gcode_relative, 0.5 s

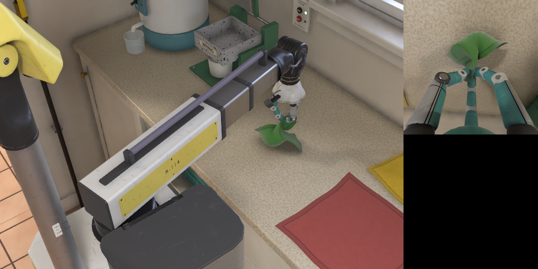R 201 -620 994, 0 0 -100, 93 -36 0, 5, tips 0 -8 146, 9 8 148, -9 8 147. Camera -737 270 2114, 63 -39 -67, -57 -82 -6

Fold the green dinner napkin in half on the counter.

G91 G1 X4.3 Y12.3 Z0.8 A-1.2 B-3.2 C0.8 S0.0
